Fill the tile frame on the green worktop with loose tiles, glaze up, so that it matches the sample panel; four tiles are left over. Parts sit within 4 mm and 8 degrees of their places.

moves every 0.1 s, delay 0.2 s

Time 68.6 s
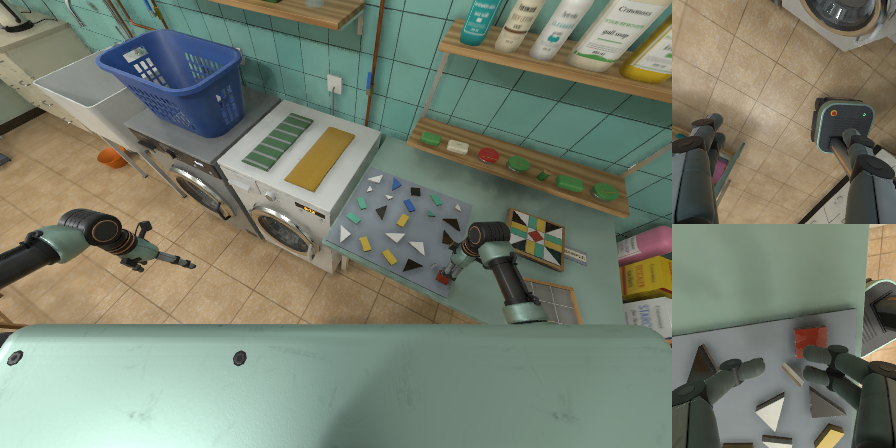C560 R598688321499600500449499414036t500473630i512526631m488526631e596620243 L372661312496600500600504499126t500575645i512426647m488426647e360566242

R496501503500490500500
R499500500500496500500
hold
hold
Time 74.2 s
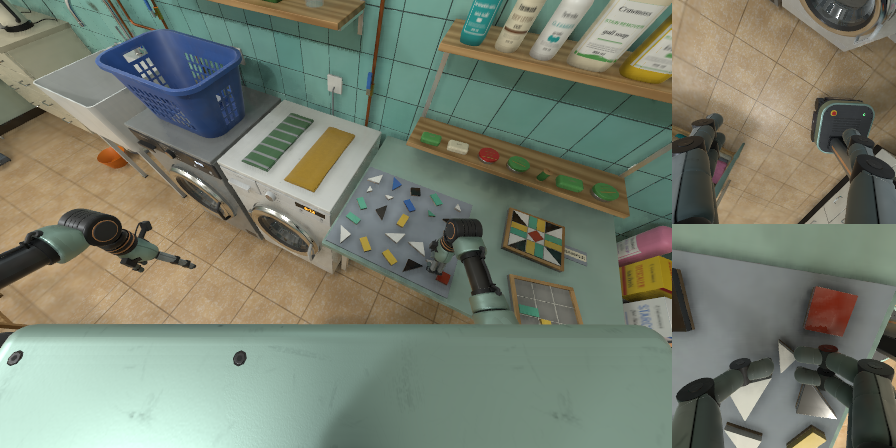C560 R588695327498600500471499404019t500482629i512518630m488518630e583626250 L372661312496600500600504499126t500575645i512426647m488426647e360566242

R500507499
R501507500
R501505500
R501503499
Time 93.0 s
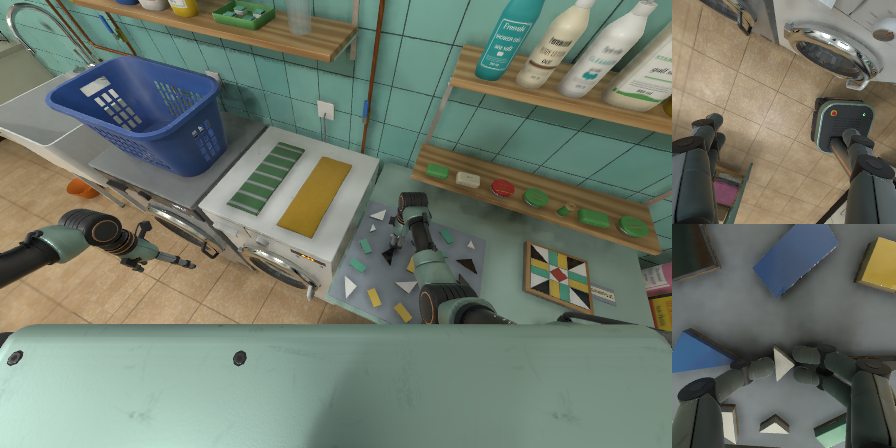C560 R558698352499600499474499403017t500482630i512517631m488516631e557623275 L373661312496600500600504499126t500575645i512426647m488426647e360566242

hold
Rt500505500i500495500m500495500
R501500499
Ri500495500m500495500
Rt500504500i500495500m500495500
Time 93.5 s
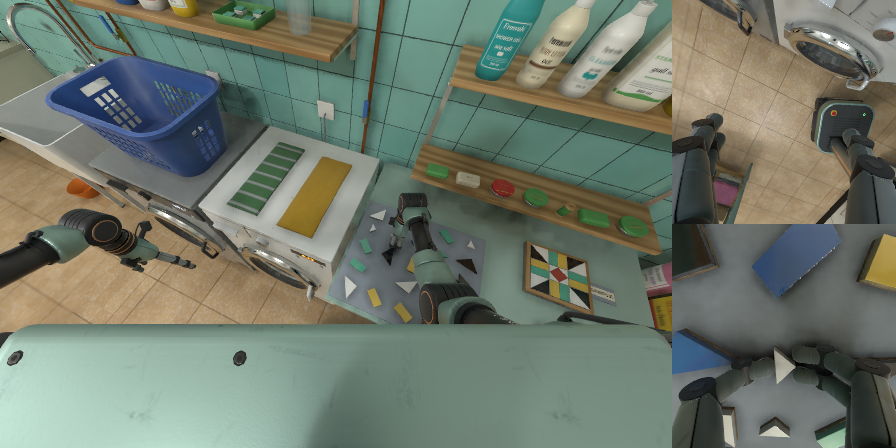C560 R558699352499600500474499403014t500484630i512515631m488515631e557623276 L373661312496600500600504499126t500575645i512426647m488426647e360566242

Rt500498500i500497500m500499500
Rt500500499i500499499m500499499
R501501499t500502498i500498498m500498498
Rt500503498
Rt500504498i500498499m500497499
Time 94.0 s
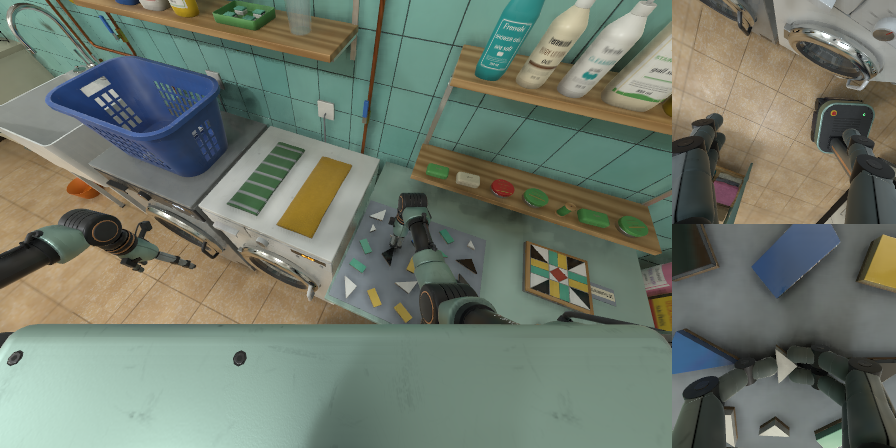C560 R558699352499600500474499403009t500485630i512511631m488512631e557623276 L373661312496600500600504499126t500575645i512426647m488426647e361566242

hold
Rt500503499
R501499499
R501498499
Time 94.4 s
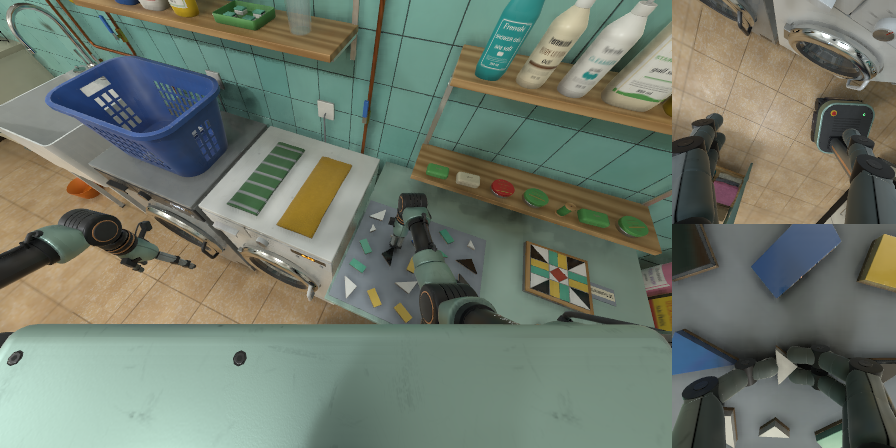C560 R558699352499600500474499403008t500486629i512511630m488511630e557623276 L373661312496600500600504499126t500575645i512426647m488426647e360566242

R501495499
R500492499
R500489499
R500489499
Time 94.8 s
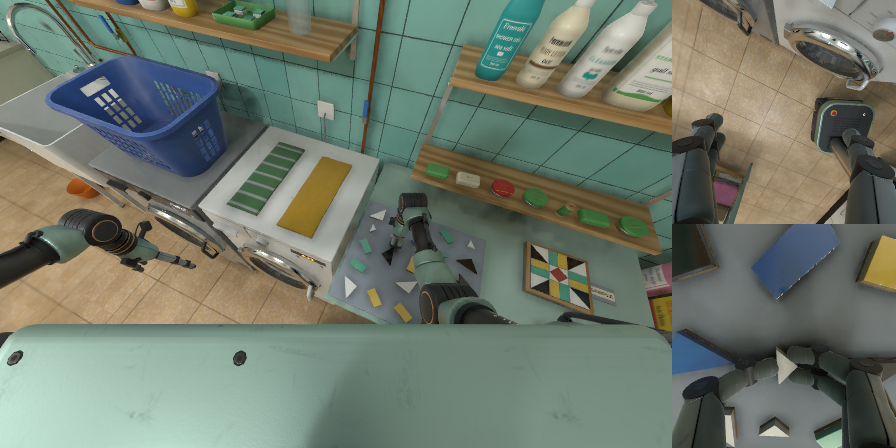C560 R558698352499600499474499403008t500487629i512511631m488511631e557623275 L373661312496600500600504499126t500575645i512426647m488426647e360566242

R501490499500501500500
R504493497500502500500
R509495493500504501500
R515497487500507501500
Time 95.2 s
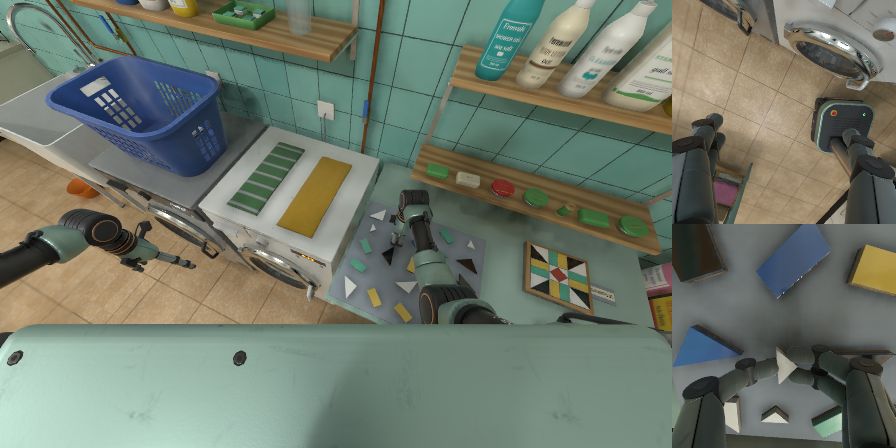C560 R558694352499600500474499403008t500487629i512511631m488511631e557624274 L373661312496600500600504499126t500575645i512426647m488426647e360566242

R519497483500510500500
R523497480500512500500
R524497479500513500500
R525498479500512500500
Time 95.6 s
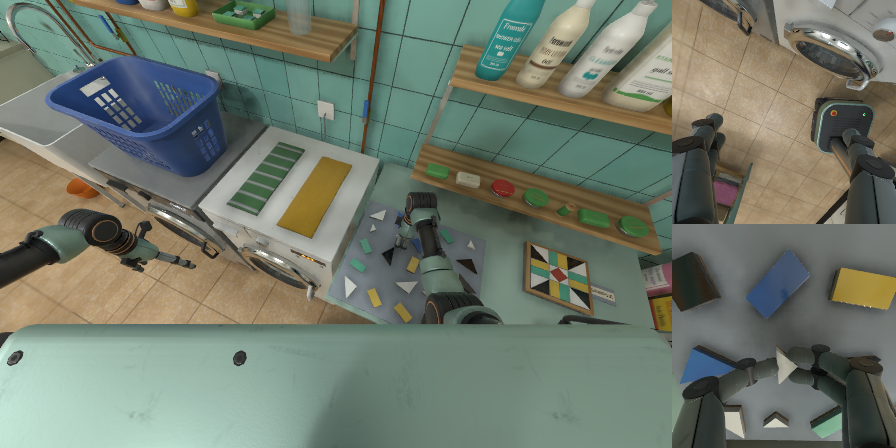C560 R563693348498600500465499406008t500487629i512511631m488511631e560625270 L373661312496600500600504499126t500575645i512426647m488426647e360565242

R524498480500512500500
R525499480500513500500
R524499480500513500500
R524499479500513500500
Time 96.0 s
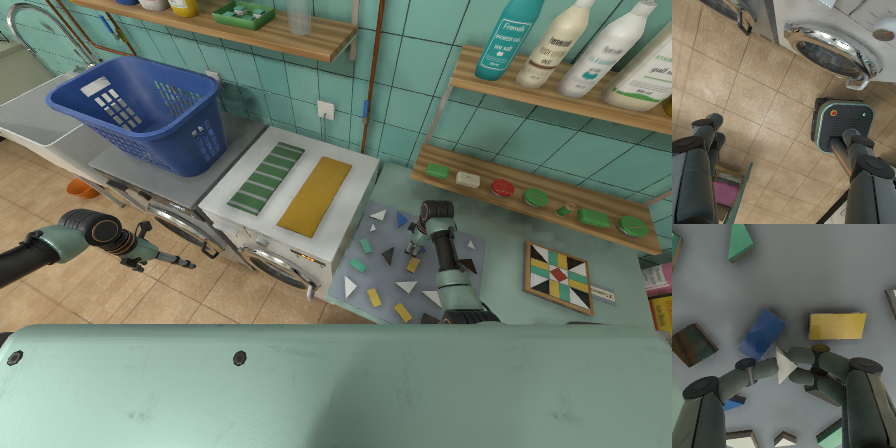C560 R573692339498600500449499414008t500487629i512511631m488511631e569627261 L373661312496600500600504499126t500575645i512426647m488426647e360566242

R524500479500512500500
R525501479500512500500
R524501480500512501500
R525500480500513501500
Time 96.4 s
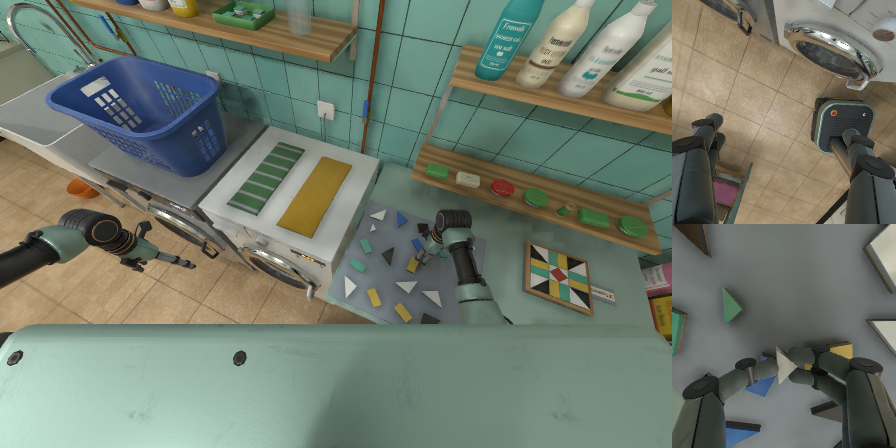C560 R582692331499600501434500424008t500487629i512511631m488511631e578627253 L372661312496600500600504499126t500575645i512426647m488426647e360566242

R524499480500513500500
R524498480500513500500
R523499480500513500500
R524499480500513500500
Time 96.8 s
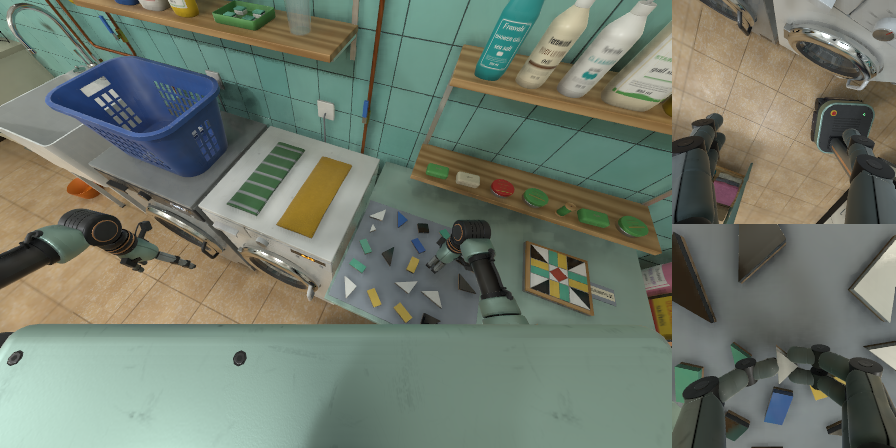C560 R591692323498600501422499437008t500487629i512511631m488511631e588624246 L372661312496600500600504499126t500575645i512426647m488426647e360566242

R524499479500512500500
R525499479500512500500
R524499480500512500500
R524499480500513500500
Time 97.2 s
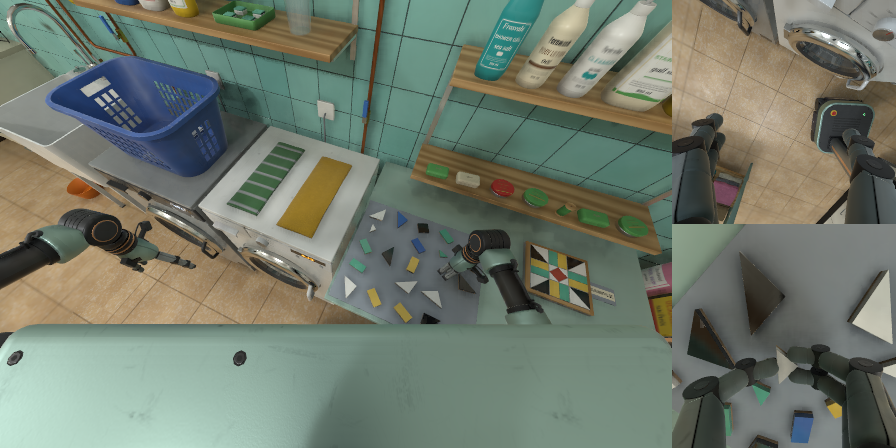C560 R600692315499600501412500452008t500487629i512511631m488511631e599619239 L372661312496600500600504499126t500575645i512426647m488426647e360566242

R518499484500510500500
R509499491
hold
hold
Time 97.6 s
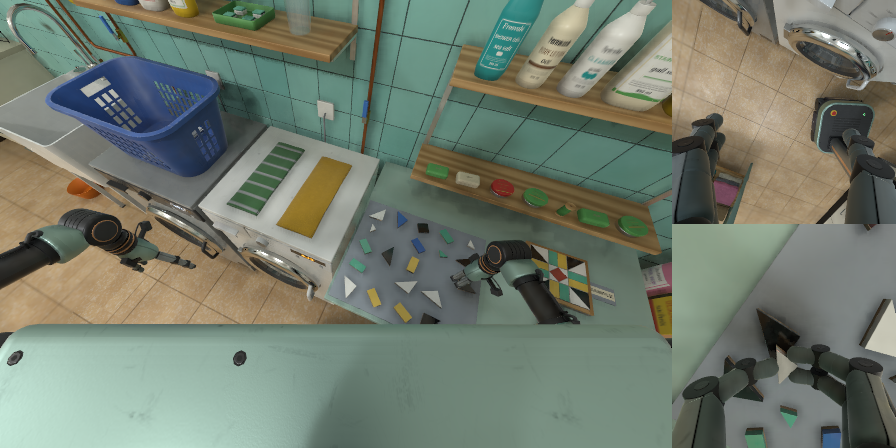C560 R609692307499600501405500468007t500487629i512511631m488511631e608611233 L372661312496600500600504499126t500575645i512426647m488426647e360566242

Rt500502500i500497499m500496498
hold
hold
hold
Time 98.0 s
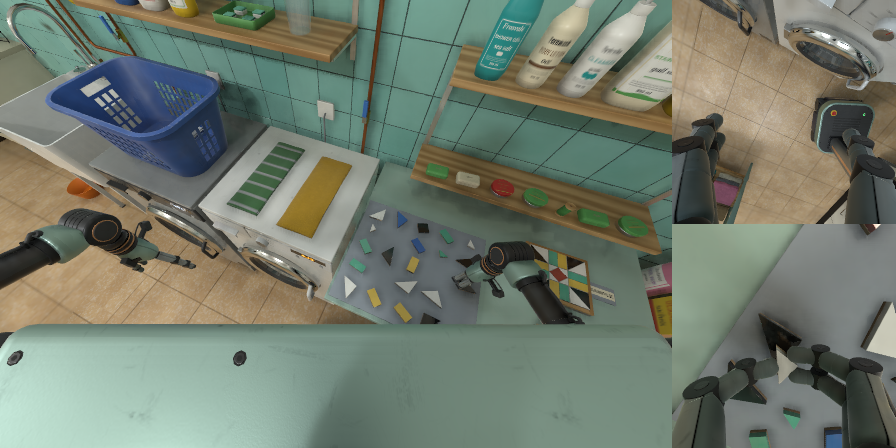C560 R609692307499600501405500468007t500487629i512511631m488511631e609611233 L372661312496600500600504499126t500575645i512426647m488426647e360566242

hold
R509500491500506500500
R519500483500511500500
R525500478500513500500
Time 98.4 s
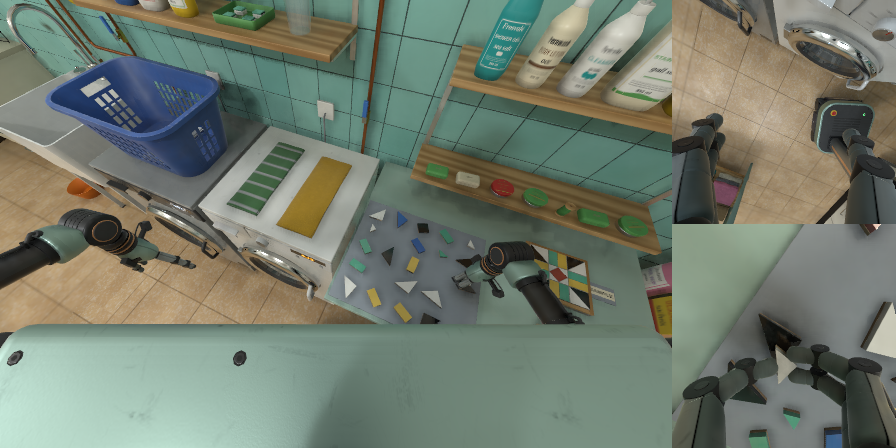C560 R609692307499600501405500468008t500486629i512511631m488511631e609611233 L372661312496600500600504499126t500575645i512426647m488426647e360566242

R524500478500512501500
R523500479500512501500
R523499481500513500500
R523499481500513500500
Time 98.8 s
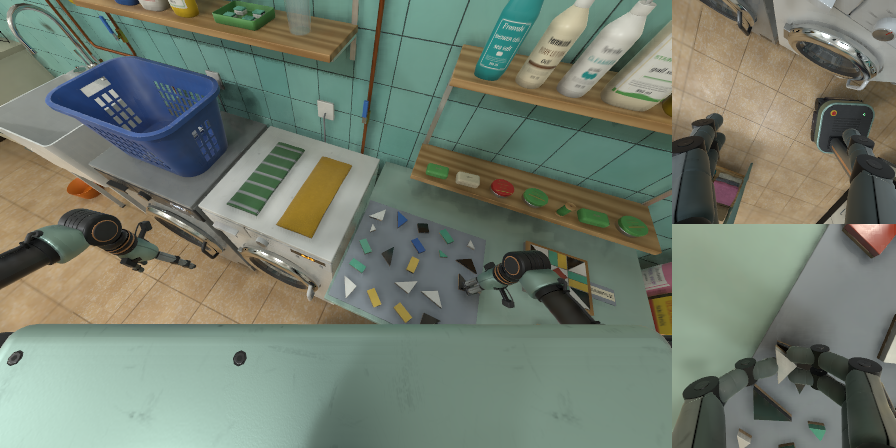C560 R617692300499600501401499484008t500486630i512511631m488511631e617602229 L372661312496600500600504499126t500575645i512426647m488426647e360566242

R523499480500512500500
R523500479500512500500
R524500478500513500500
R523500479501513500500
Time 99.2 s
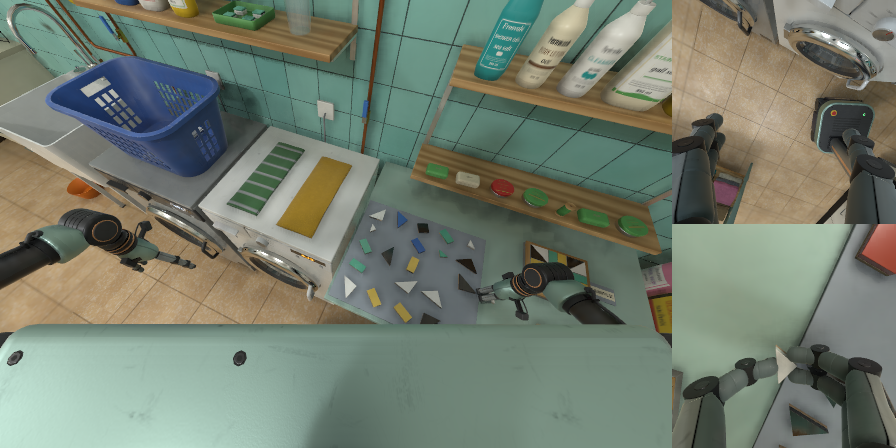C560 R626692292499600501400499502008t500486630i512511631m488511631e624592227 L372661312496600500600504499126t500575645i512426647m488426647e360566242

R523499480500512500500
R523499480500512500500
R523499479500512500500
R524499478500513500500
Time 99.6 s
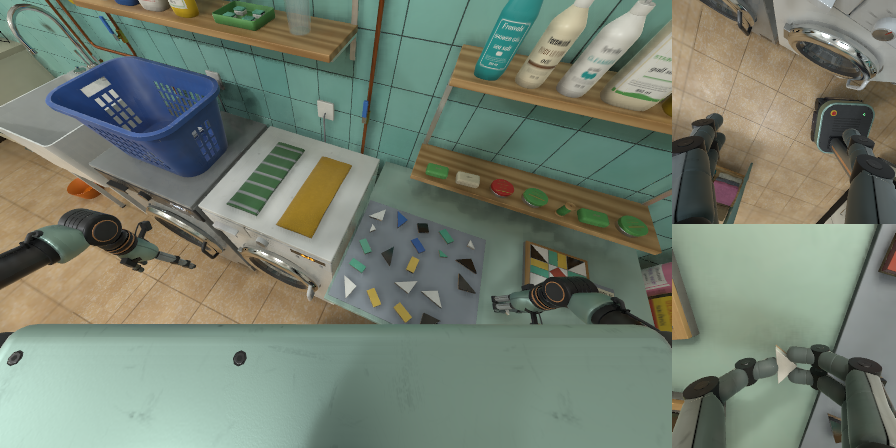C560 R635692284500600502402499520007t500486630i512511631m488511631e630581227 L372661312496600500600504499126t500575645i512426647m488426647e360566242

R524499479500513500500
R523499480500513500500
R523499479500513500500
R523499479500512500500
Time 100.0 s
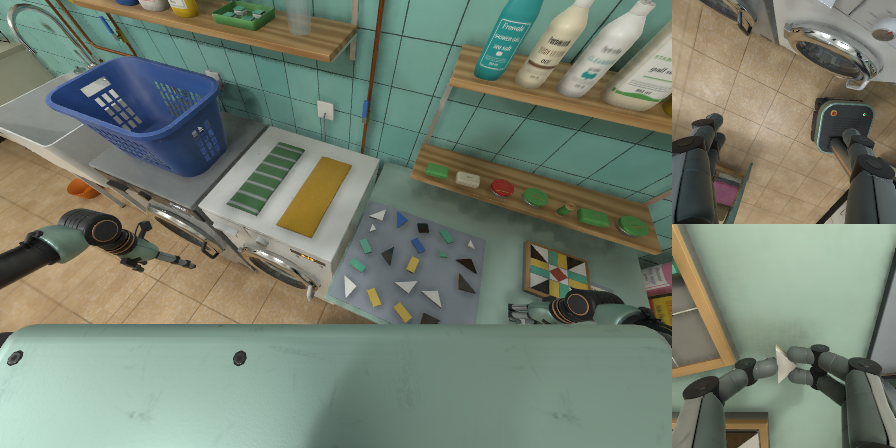C560 R644692276500600502407499537007t500486630i512511631m488511631e633572229 L372661312496600500600504499126t500575645i512426647m488426647e360566242

R524499479500512500500
R524499479500513499500
R524499480500513499500
R523500480500512500500
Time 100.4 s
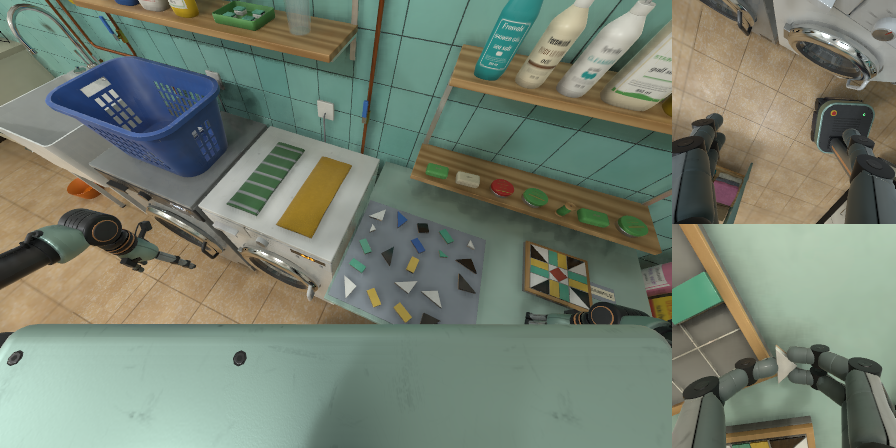C560 R653692268500600502415499553007t500486630i512511631m488511631e635568230 L372661312496600500600504499126t500575645i512426647m488426647e360566242

R523500479500512500500
R523500479500513500500
R522500479500512500500
R521500481500512500500
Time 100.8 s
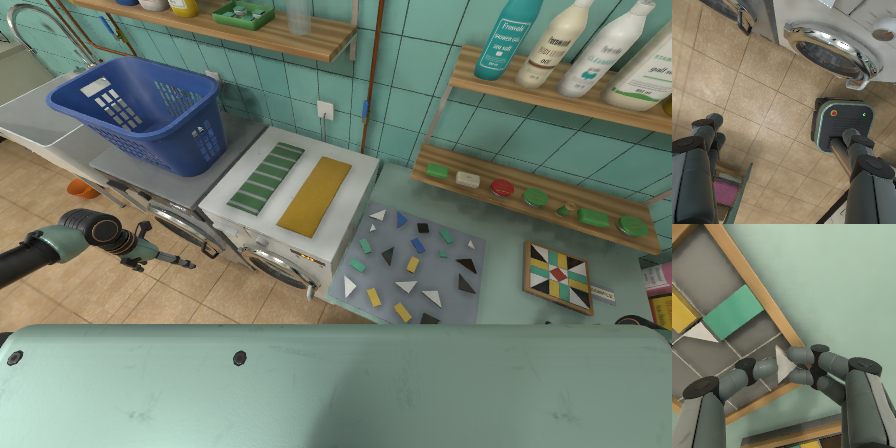C560 R663692260501600502426499567007t500486630i512511631m488511631e635568229 L372661312496600500600504499126t500575645i512426647m488426647e360566242

R519500483500510500500
R513500488500508499500
R508501492500505499500
R504500496
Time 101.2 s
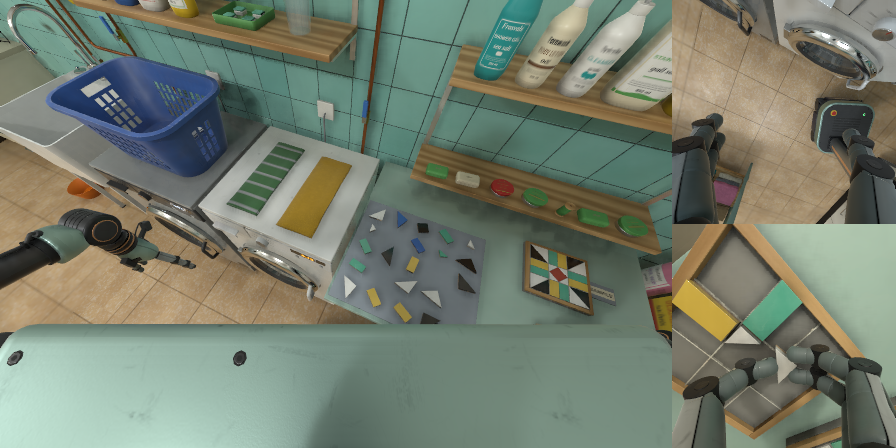C560 R671692253501600502438499579007t500486630i512511631m488511631e633572226 L372661312496600500600504499126t500575645i512426647m488426647e360566242

hold
hold
hold
hold
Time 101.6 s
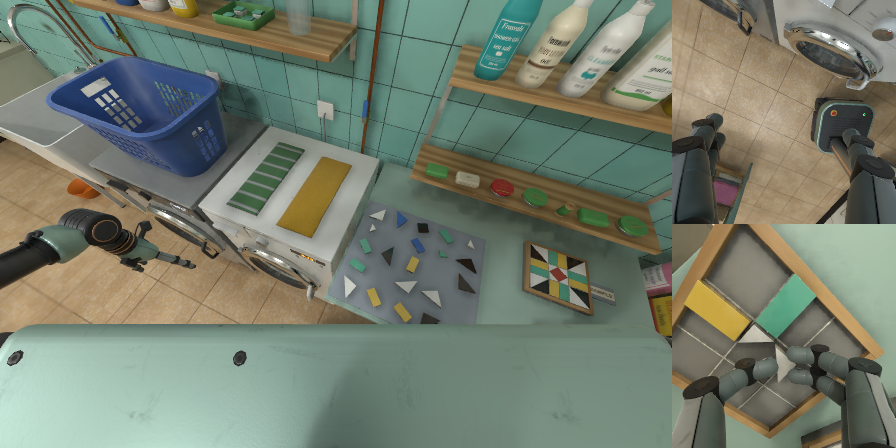C560 R673693251501600502442499581007t500486630i512511631m488510630e632573225 L372661312496600500600504499126t500575645i512426647m488426647e360566242

R500501500m500498499
R501504500
R502507500
R502508500500499500500
R500507500
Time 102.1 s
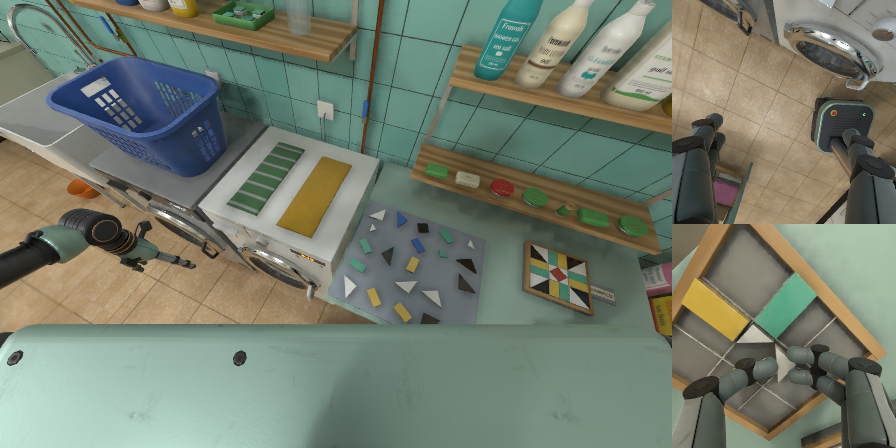C560 R674694251501600502442500581007t500486630i512511631m488510630e632575225 L372661312496600500600504499126t500575645i512426647m488426647e360566242

R500505500
R500503499
hold
hold
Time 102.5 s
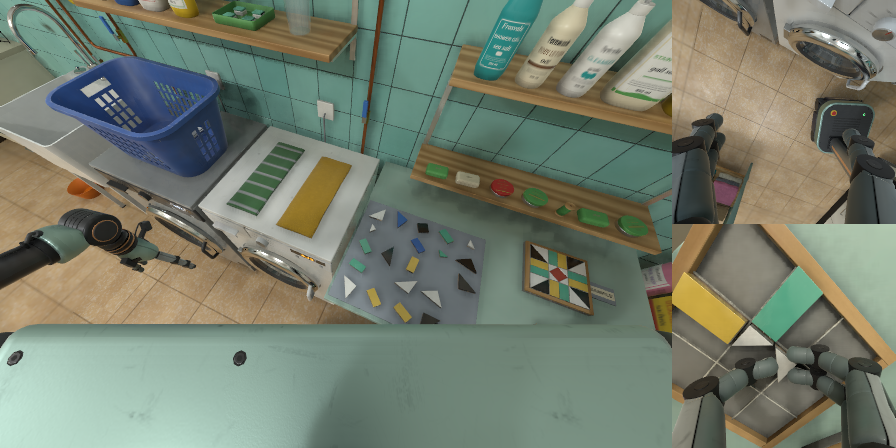C560 R674697252501600502441499581007t500486630i512511631m488510630e629580225 L372661312496600500600504499126t500575645i512426647m488426647e360566242

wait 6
Rt500501499i500499499m500499500
Rt500499500i500499500m500499500
Rt500498500i500502500m500502500
Rt500497500i500503500m500503500
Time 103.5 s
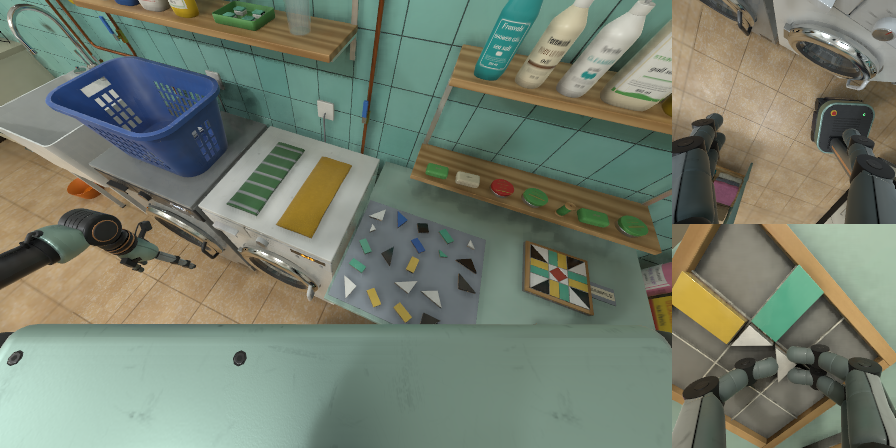C560 R674697252501600502441500581008t500486630i512511631m488510630e629581225 L372661312496600500600504499126t500575645i512426647m488426647e360566242

Rt500496500i500505500m500505500
Rt500496500i500506500m500506500
Rt500498500i500504500
hold
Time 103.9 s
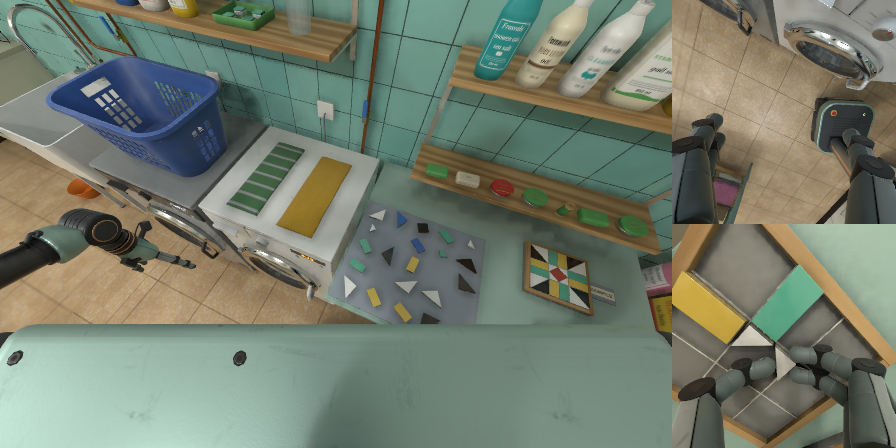C560 R674697252501600502441500581015t500482630i512514631m488514631e629581225 L372661312496600500600504499126t500575645i512426647m488426647e360566242

hold
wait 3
R499498500t500501499
R499497500
R500495500
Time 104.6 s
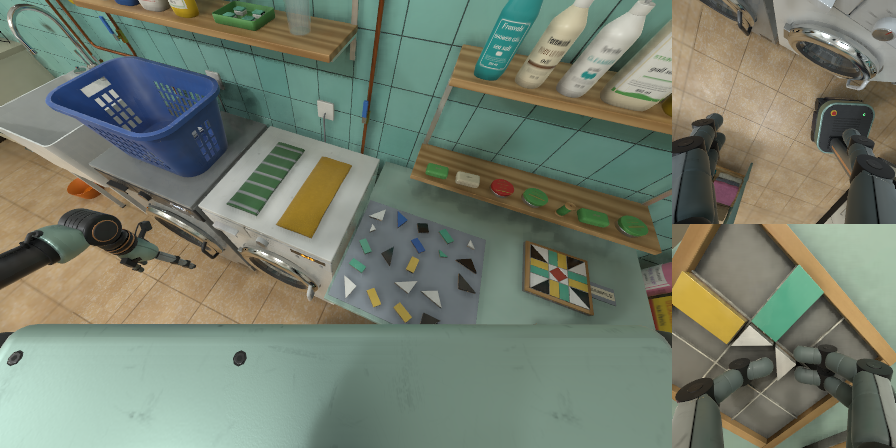C560 R674697252501600502441500581019t500481630i512517631m488517631e629581225 L372661312496600500600504499126t500575645i512426647m488426647e360566242

R500493500
R500490499
R499489499
R500490499
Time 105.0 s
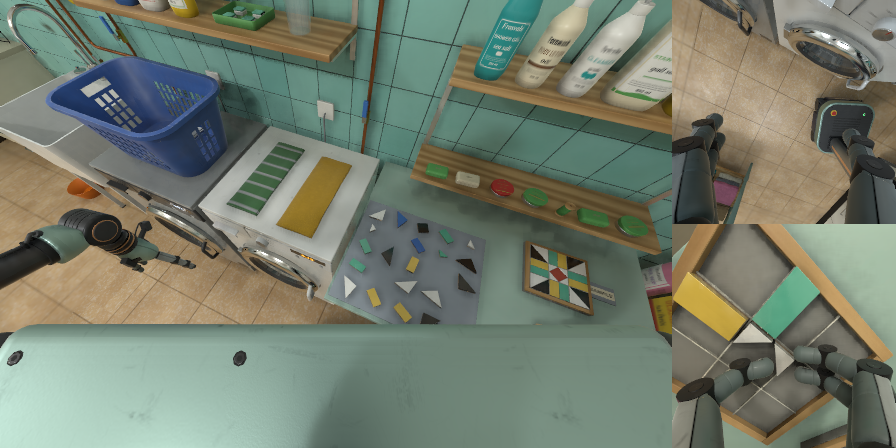C560 R674695252501600501441500581019t500481629i512517631m488517631e630578225 L372661312496600500600504499126t500575645i512426647m488426647e360566242

R499493500
R499496500
hold
R500499499
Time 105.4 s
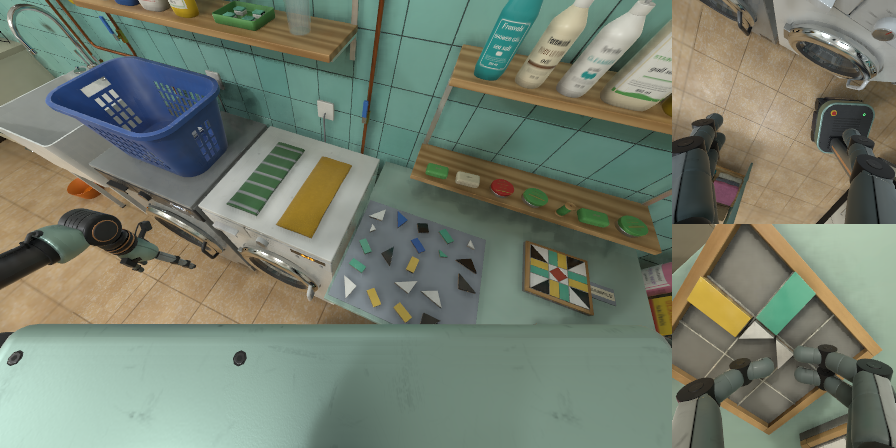C560 R674691252502600502441500581019t500481629i512517631m488517631e633572226 L372661312496600500600504499126t500575645i512426647m488426647e360566242

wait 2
R499497501
R497496506500498500500
R490495518500493500500
R483496530500489500500
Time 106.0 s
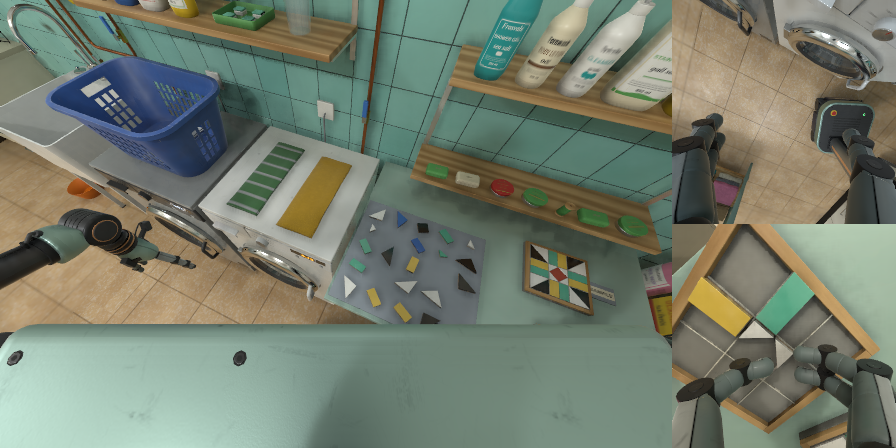C560 R674691252501600502441500581019t500481629i512517631m488517631e633571227 L372661312496600500600504499126t500575645i512426647m488426647e360566242

R478496539500487500500
R476497544500485501500
R475497546500484501500
R474498546500484500500
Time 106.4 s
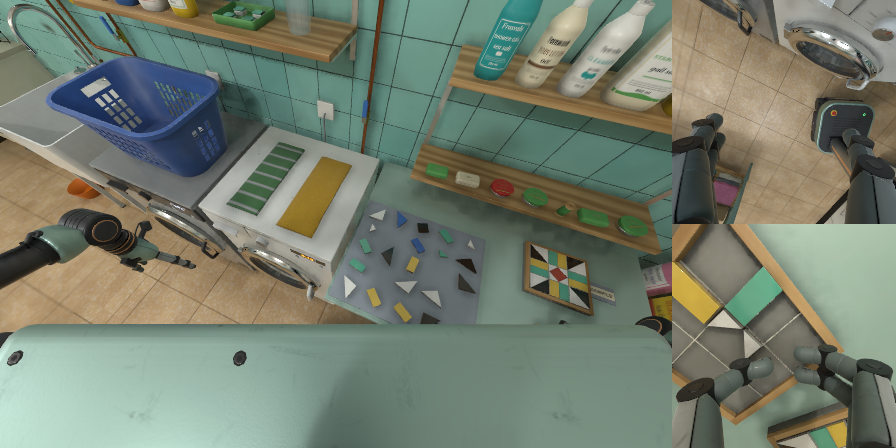C560 R668690262501600501431500572019t500481629i512517631m488517631e635569230 L372661312496600500600504499126t500575645i512426647m488426647e360566242

R476499546500485500500
R476499547501485500500
R476500548501484500500
R475500547500484500500
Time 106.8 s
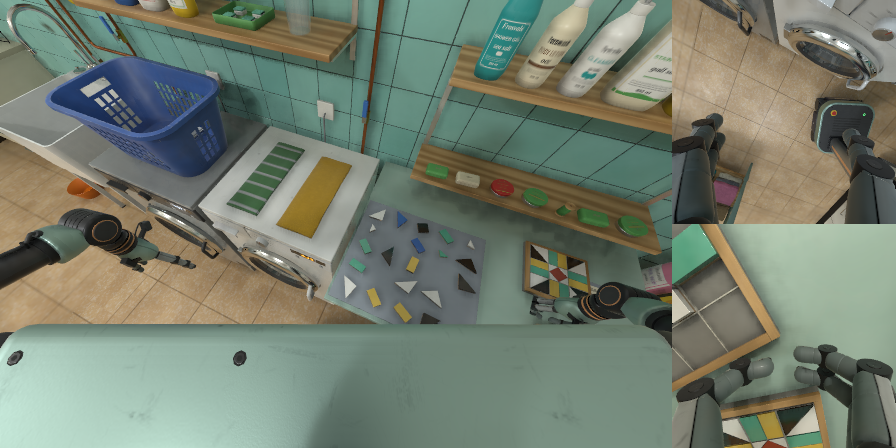C560 R658689281500600501417500555019t500481629i512517631m488517631e632577232 L372661312496600500600504499126t500575645i512426647m488426647e360566242

R475500546500485500500
R474499547500484500500
R475500546500484500500
R474500546501485500500
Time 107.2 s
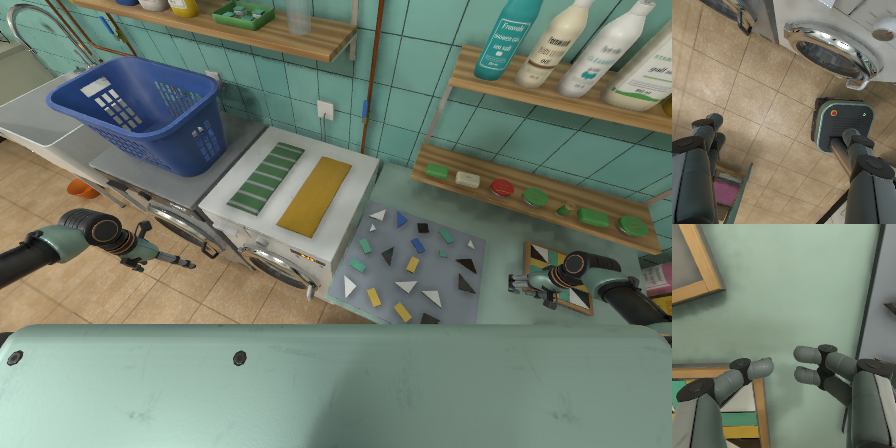C560 R649689300500600501406499535019t500481629i512517631m488517631e625593237 L372661312496600500600504499126t500575645i512426647m488426647e360566242

R474500547501484500500
R476500546500484499500
R476501548500484499500
R478503546500485500500
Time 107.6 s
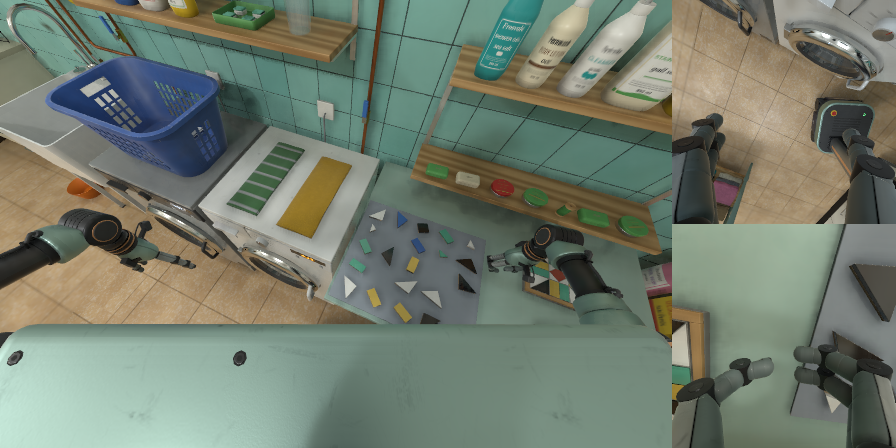C560 R639689319499600502401499514019t500481629i512517631m488517631e615606250 L372661312496600500600504499126t500575645i512426647m488426647e360566242

R481506539500487500500
R484508531501490500500
R489507518501494499500
R496505506500497499500
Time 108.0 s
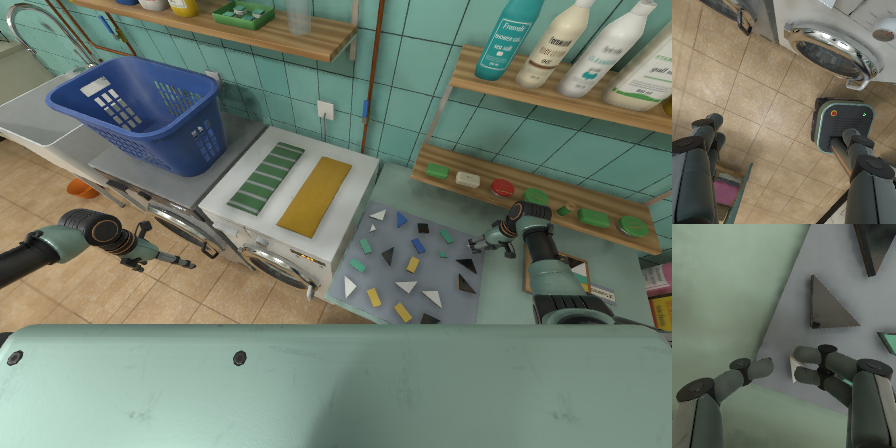C560 R631691338499600501400499492019t500481629i512517631m488517631e603611269 L372661312496600500600504499126t500575645i512426647m488426647e360566242

hold
hold
hold
hold
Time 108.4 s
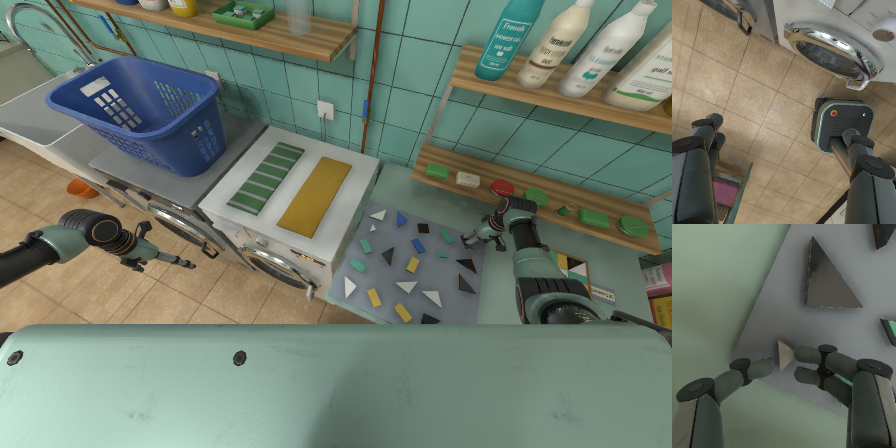C560 R628693343499600501401499486019t500481629i512517631m488517631e599611275 L372661312496600500600504499126t500575645i512426647m488426647e360565242

R500501499
R500503499
R499505500
R499507500
R499508500
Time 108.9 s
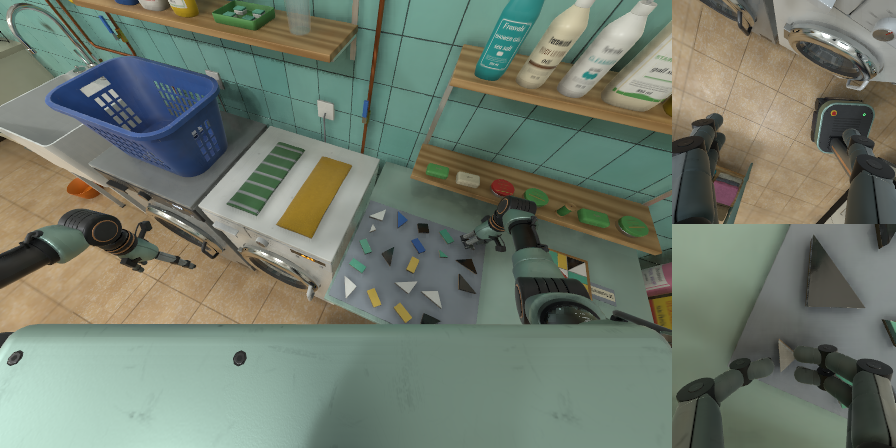C560 R628694343499600501401500486019t500482629i512517631m488517631e599611275 L372661312496600500600504499126t500575645i512426647m488426647e360566242

R499508499
R499506499
R500504499
hold
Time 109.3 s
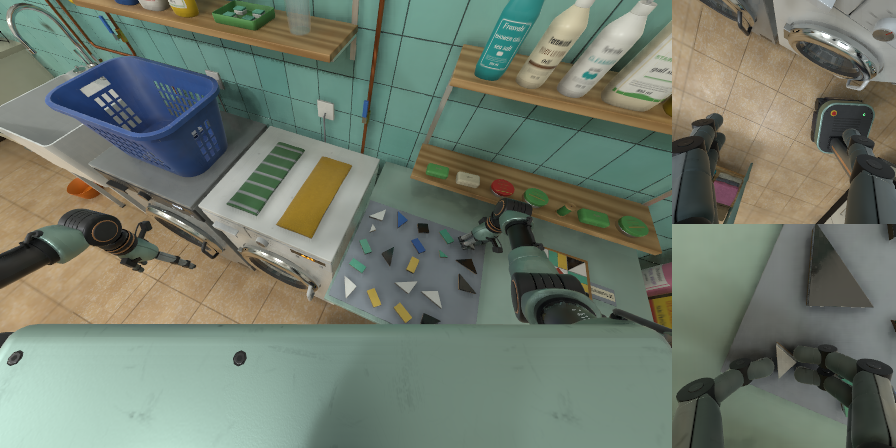C560 R627697343499600501401499486019t500481629i512517631m488517631e597610277 L372661312496600500600504499126t500575645i512426647m488426647e360566242

R500500499
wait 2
Rt500504500i500496500m500496500
Rt500505500i500495500m500495500
Ri500495500
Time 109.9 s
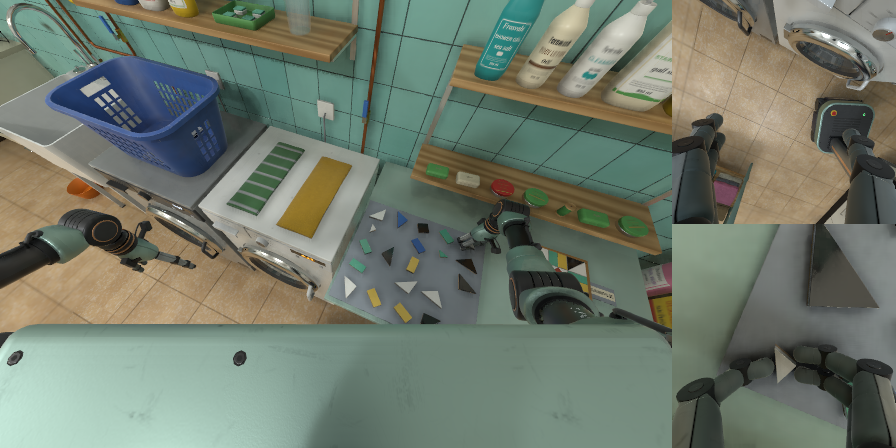C560 R627699343499600501401500486019t500481629i512517631m488517631e597610278 L372661312496600500600504499126t500575645i512426647m488426647e360566242

R500500499t500503500i500495500m500495500
Rt500503500i500495500m500495500
Rt500498500i500500499m500495500
Rt500499499i500499499m500500499
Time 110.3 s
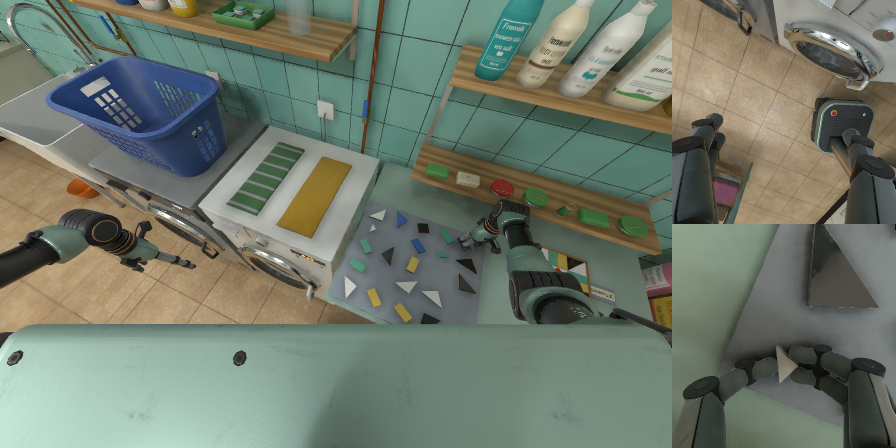C560 R627699343499600501401500486010t500486629i512513631m488513630e597610278 L372661312496600500600504499126t500575645i512426647m488426647e360566242

Rt500502498i500498498m500499498
Ri500498499m500500499
hold
hold
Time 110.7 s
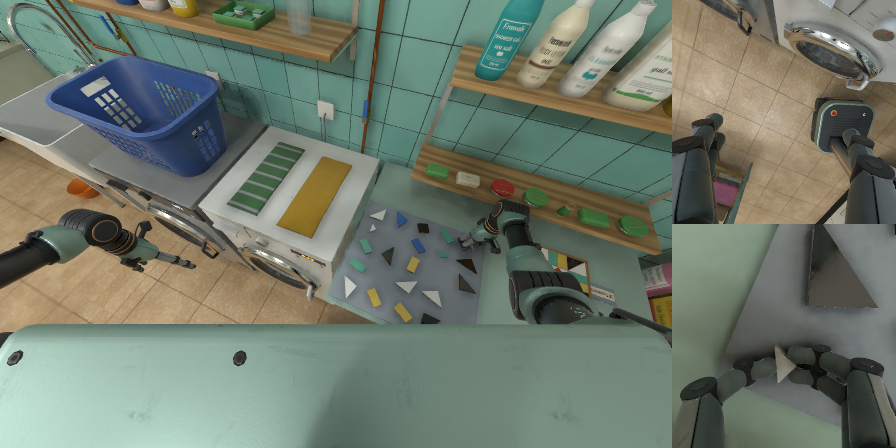C560 R627699343499600501401500486009t500485629i512512630m488511630e597610278 L372661312496600500600504499126t500575645i512426647m488426647e360566242

Ri500498500m500499500
hold
hold
R500498498
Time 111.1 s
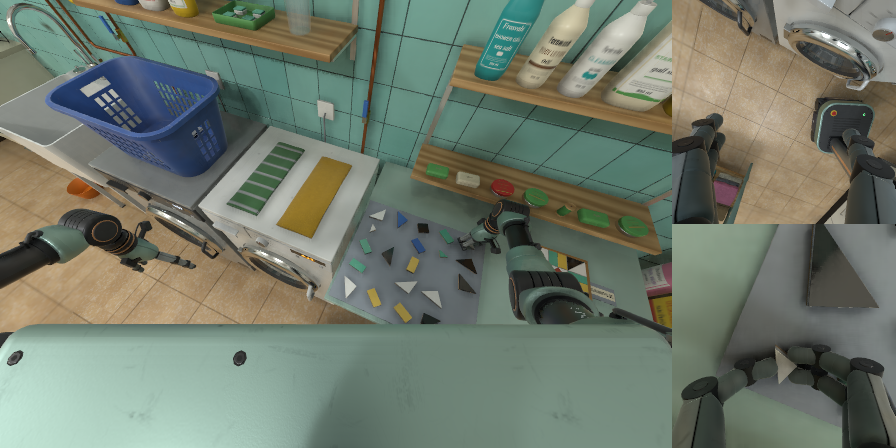C560 R627699343499600501401500486008t500486629i512512630m488511630e597610278 L372661312496600500600504499126t500575645i512426647m488426647e360566242

R500497498
R501493498
R501490499i500497499m500498499
R501488500
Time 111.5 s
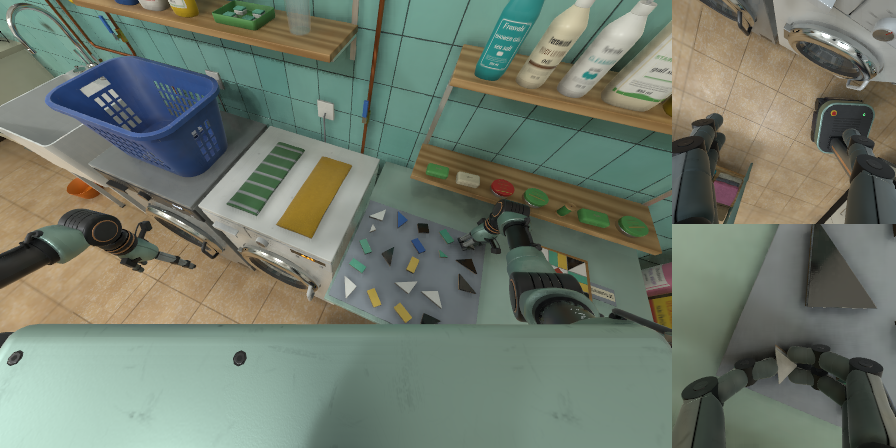C560 R627698343499600501401500486008t500486629i512512631m488511630e597611277 L372661312496600500600504499126t500575645i512426647m488426647e360566242

R500489499
R502492496500502501500t500503499m500498499
R504495492500506501500
R510496483500513500500
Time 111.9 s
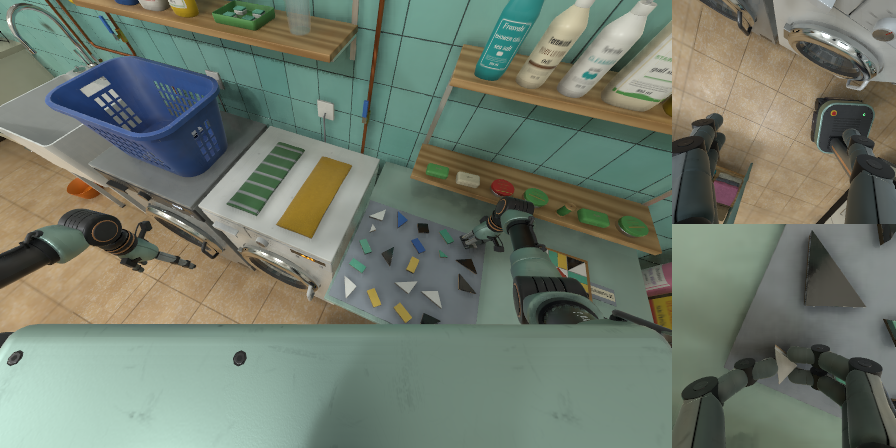C560 R627694343500600501401500486008t500486629i512511631m488511630e598611275 L372661312496600500600504499126t500575645i512426647m488426647e360566242

R515497474500520500500m500497499
R519498467501525500500i500497498
R522498464501527500500
R522498464500528500500
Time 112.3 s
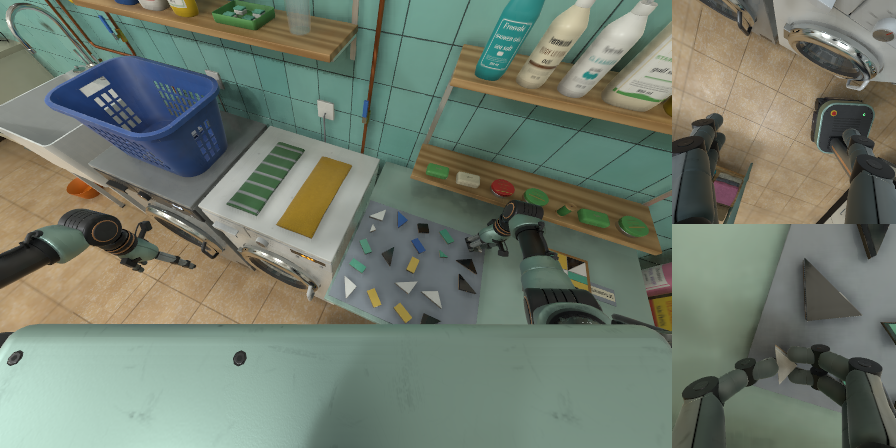C560 R630693337499600501400499503008t500486629i512511631m488511630e603611268 L372661312496600500600504499126t500575645i512426647m488426647e360566242

R522498464500529501500
R521499465500528501500
R523500463500529500500
R522500465500528500500
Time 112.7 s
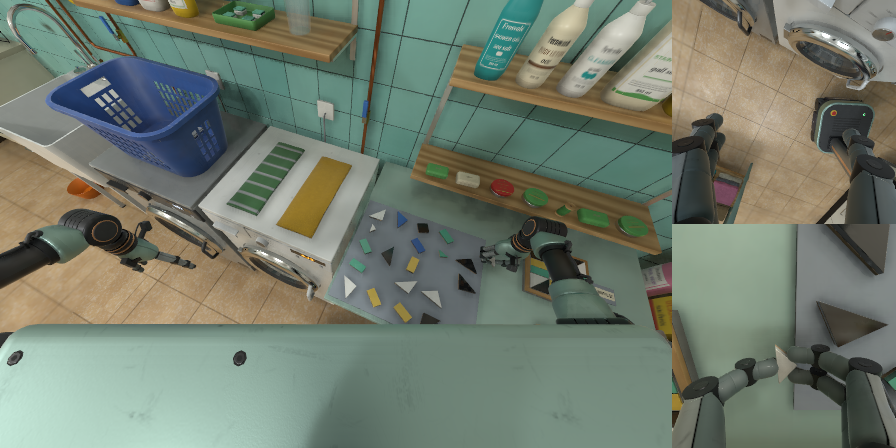C560 R638692323500600502409499541007t500486629i512511631m488511631e611608255 L372661312496600500600504499126t500575645i512426647m488426647e360566242

R522499464500529500500
R523499465500529500500
R523499465500528500500
R523499465500528500500
